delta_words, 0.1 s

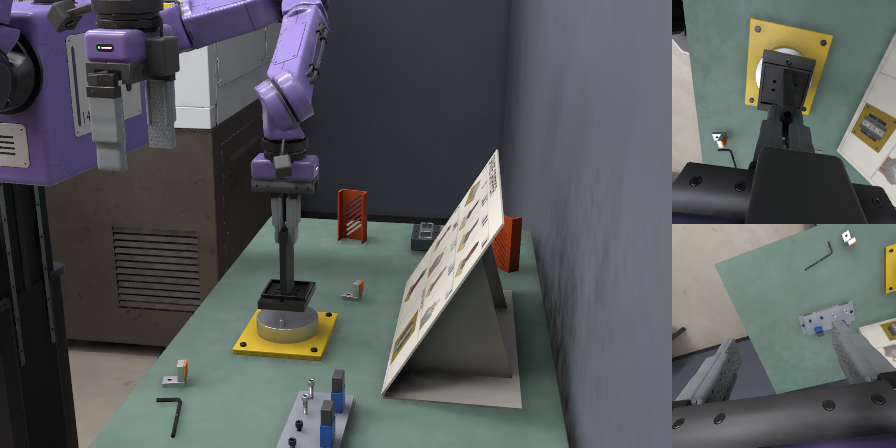R -207 195 853, 0 100 0, 28 0 96, 94. L -76 418 1226, 0 100 1, 99 0 -16, 10. Base. Camera 593, 0 31 95, 100 0 0

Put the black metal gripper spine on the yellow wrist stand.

R up 1 away 1 L down 3 away 1 tipaway 0 close 10 B500500500
